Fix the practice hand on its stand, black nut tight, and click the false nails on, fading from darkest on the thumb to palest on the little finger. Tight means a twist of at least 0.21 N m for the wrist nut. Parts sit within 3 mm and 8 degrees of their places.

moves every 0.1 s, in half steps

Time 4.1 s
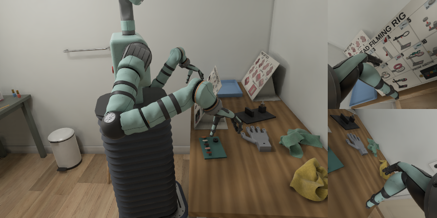C525 R547609424499600498598501518081t513490603i518589604m503589605e454583406 L539610585500600501402500482080t513510603i518411604m503410605e465620581

R499496502 L499498502
L499498502502500491500e487506530
L496498502503500480500e464510569
L493500502505500471500
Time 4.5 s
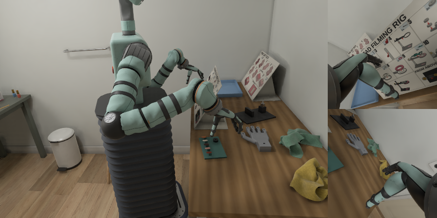C525 R547609424499600499598501518081t513490603i518589604m503589605e454583406 L539610585510599504402510482080t513510603i518411604m503410605e462622588

L493500502505500464500
L492498501504500462500
R499498502 L494498501503500467500
L497500500503502477500
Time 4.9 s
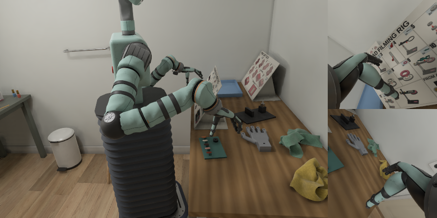C525 R546609424499600499598501518081t513490603i518589604m503589605e454583406 L538610585534594508408535483080t513510603i518411604m503410605e448621604

hold
hold
hold
hold
L499498502
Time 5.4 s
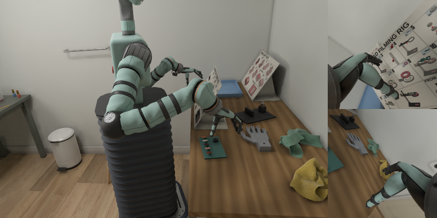C525 R547609424499600499598501518081t513490603i518589604m503589605e454583406 L538610585537593508409537484080t513510603i518411604m503410605e446620607

hold
L498496503
hold
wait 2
L502496501
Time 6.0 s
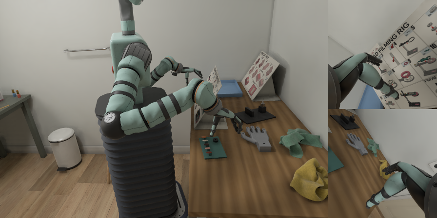C525 R547609424499600499598501518081t513490603i518589604m503589605e454583406 L538610585537593508409537484080t513510603i518411604m503410605e446620607

L508490496502504494500e509496515
L517480488504510485500e515492532
L526470480504516478500e524488544
L533460467506524472500e533480559
